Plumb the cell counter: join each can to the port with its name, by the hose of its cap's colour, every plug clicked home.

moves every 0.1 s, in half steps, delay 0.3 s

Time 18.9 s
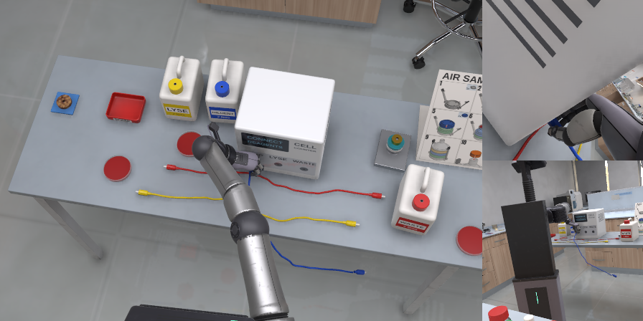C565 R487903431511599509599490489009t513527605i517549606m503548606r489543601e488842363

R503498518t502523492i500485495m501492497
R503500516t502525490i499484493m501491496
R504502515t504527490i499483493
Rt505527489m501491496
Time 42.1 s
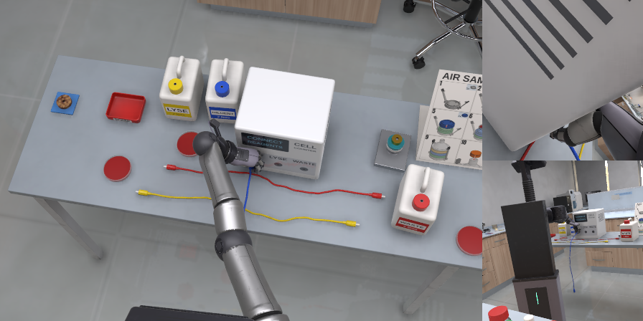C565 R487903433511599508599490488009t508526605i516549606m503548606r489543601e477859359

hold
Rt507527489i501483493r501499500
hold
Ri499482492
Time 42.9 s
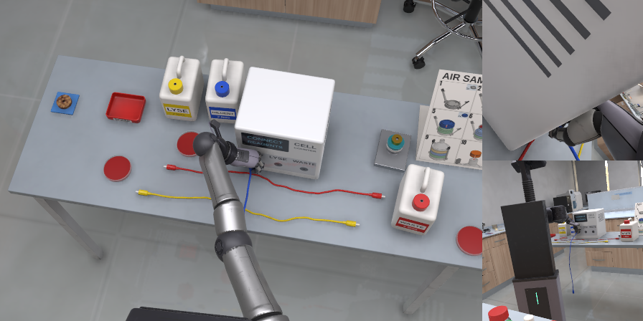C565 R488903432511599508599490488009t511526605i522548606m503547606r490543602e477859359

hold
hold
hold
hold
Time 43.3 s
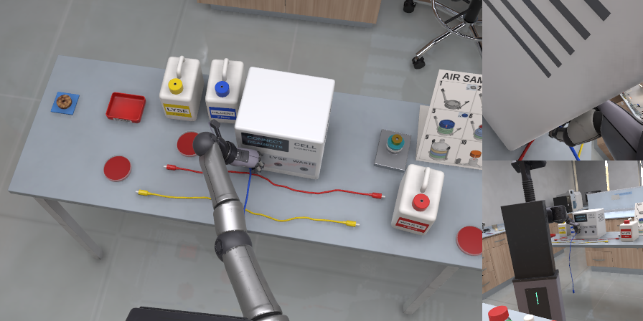C565 R488903433511599508599490488009t511526605i521548607m503548606r490543601e477859359

hold
hold
hold
hold
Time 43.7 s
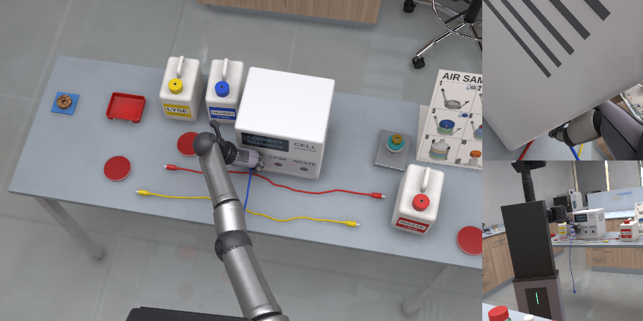C565 R488903433511599508599490488009t511526605i521548607m503548606r490543601e477859359

hold
hold
hold
hold
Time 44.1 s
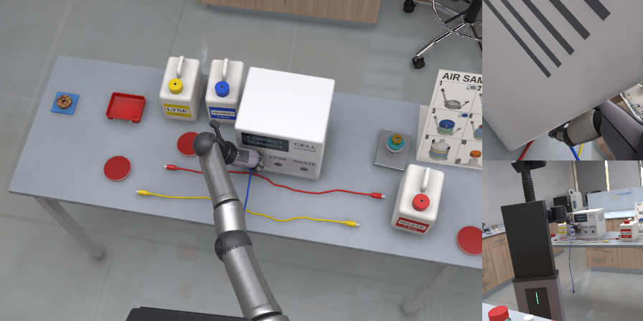C565 R488903433511599508599490488009t511526605i521548607m503548606r490543601e477859359

hold
hold
hold
hold
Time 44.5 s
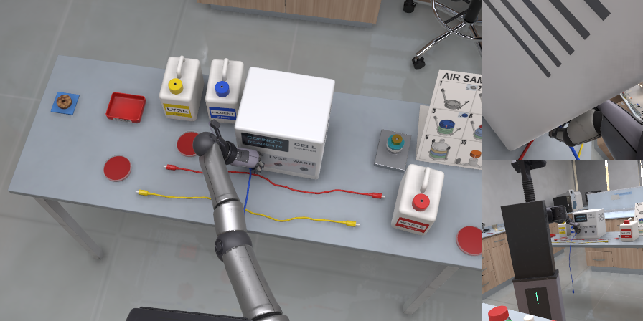C565 R488903433511599508599490488009t511526605i521548607m503548606r490543601e477859359

hold
hold
hold
hold
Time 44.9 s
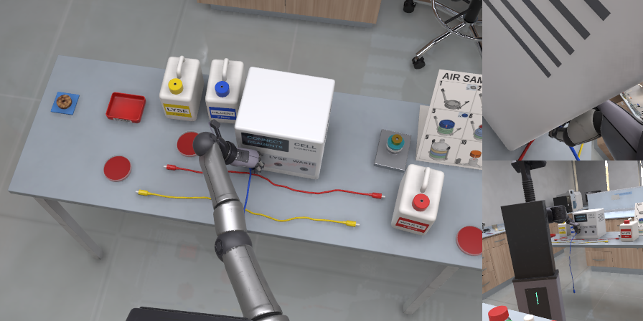C565 R488903433511599508599490488009t511526605i521548607m503548606r490543601e477859359

hold
hold
hold
hold
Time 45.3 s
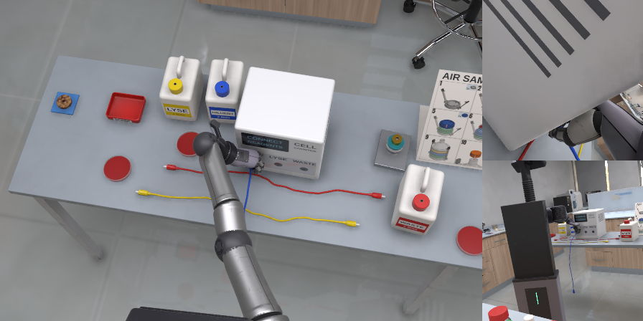C565 R488903433511599508599490488009t511526605i521548607m503548606r490543601e477859359

hold
hold
hold
hold
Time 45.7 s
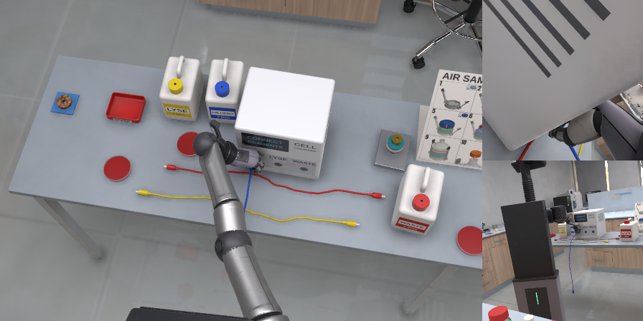C565 R488903433511599508599490488009t511526605i521548607m503548606r490543601e477859359

hold
hold
hold
hold
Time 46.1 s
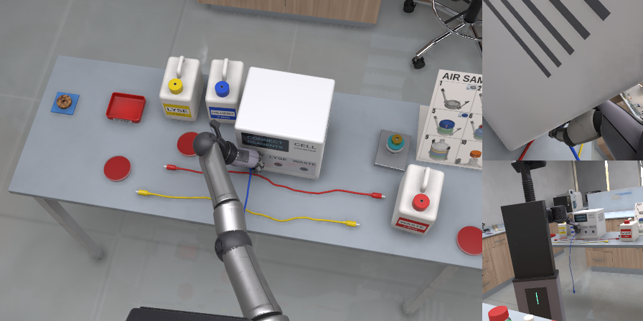C565 R488903433511599508599490488009t511526605i521548607m503548606r490543601e477859359

hold
hold
hold
hold
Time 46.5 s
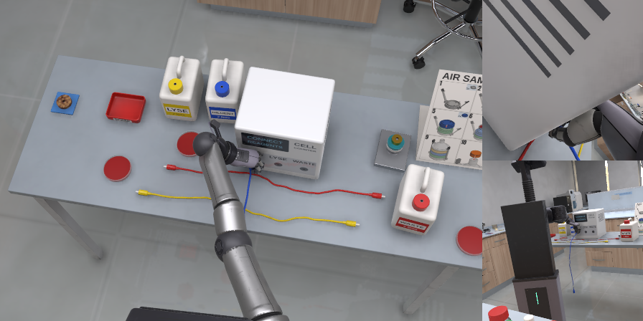C565 R488903433511599508599490488009t511526605i521548607m503548606r490543601e477859359

hold
R497500508500498496500
R499500507499498494500e524458516
R498500505501498497500e544426522
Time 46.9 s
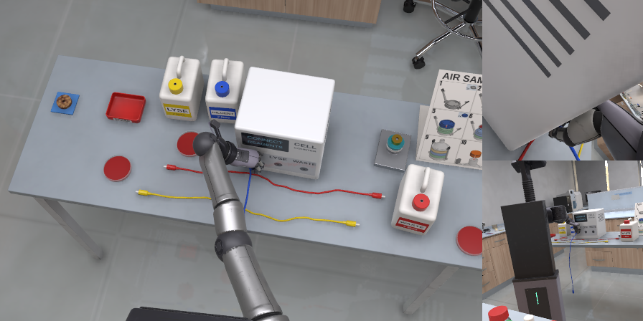C565 R488903433511599508599490488009t511526605i521548607m503548606r490543601e477859359

R499500498502498506500
R498500496
Rt504528489
Rt503520493i496489495m501496497r500503500
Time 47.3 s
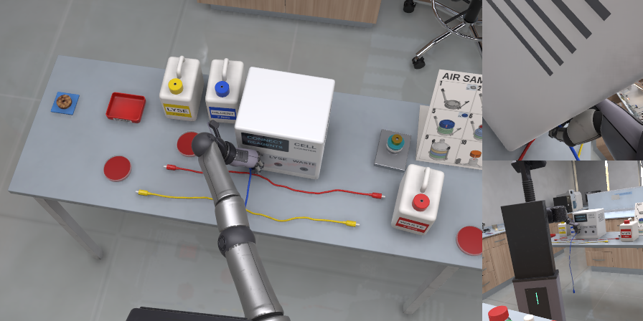C565 R487903433514599508598487488009t511526605i521548607m503548607r490543601e480854361

Rt501504498i496502498m500507500r499512502
Rt501493499i497511499m500511499r499516501
Rt501491499i499511499m500511499r500511500
R499496498501500502500t501490500i499511499m500509499r501508499
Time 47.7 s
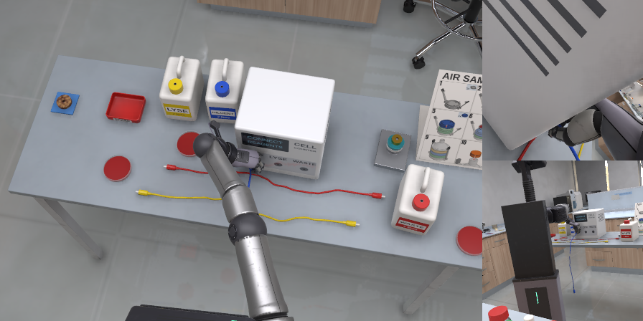C565 R488903432511599509599490488010t512526605i521548607m503548606r490543601e486845363

Rt500495500i499505500m500504500r501505500
R499496498t500499500i499502500
R498496496
R498486494i500499500
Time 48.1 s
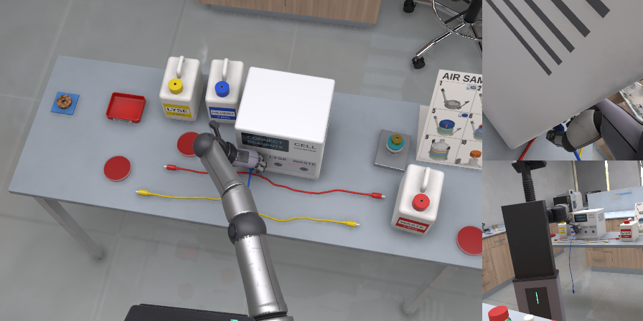C565 R487903433510599509599491489028t513519604i519559605m503559605r489557602e486845363

R494472487
R490466465
R485466444
R483472431
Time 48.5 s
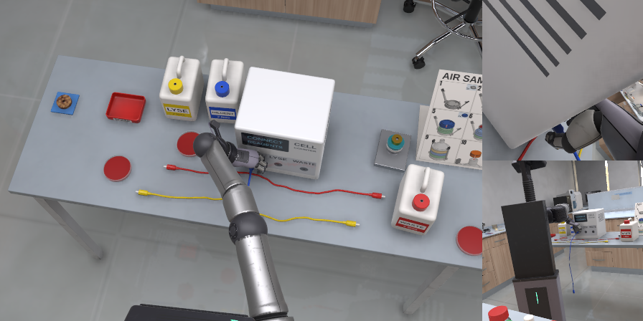C565 R487903432510599509599491489031t513518604i518561605m503561605r490561602e487843363

R484478433
R486484447
R491488463
R493492479
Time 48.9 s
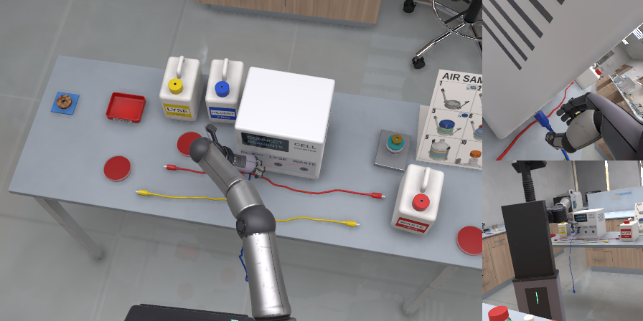C565 R485898425510599509599491489030t513518604i518561605m503561605r490561602e492831362

hold
hold
hold
hold
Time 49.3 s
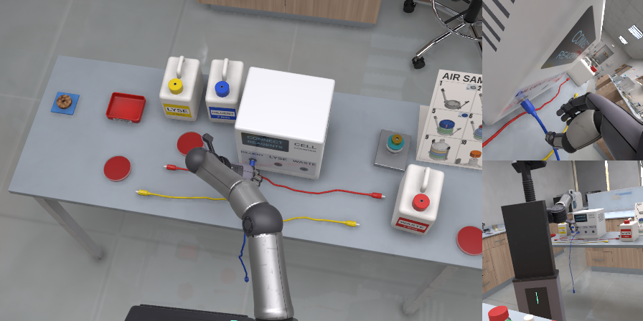C565 R484896418510599509599491489030t513518604i518561605m503561605r490561602e496825360

hold
R498498496 B501499500
R497498493 B502498500
R493498490 B503497500
R492500486 B504496500
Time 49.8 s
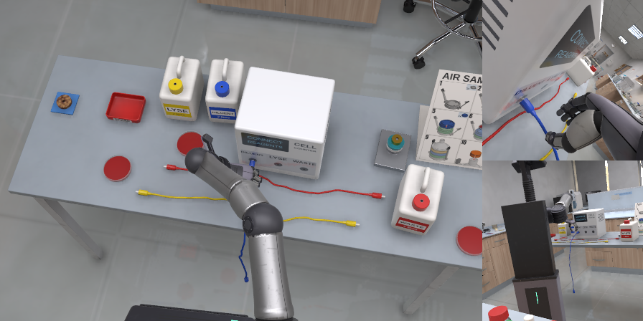C565 R483895418510599509599491489030t513518604i518561605m503561605r490561602e496825360

R488498483 B506495500
R487498480 B507493500
R485498476 B508492499
R484498472 B509491499
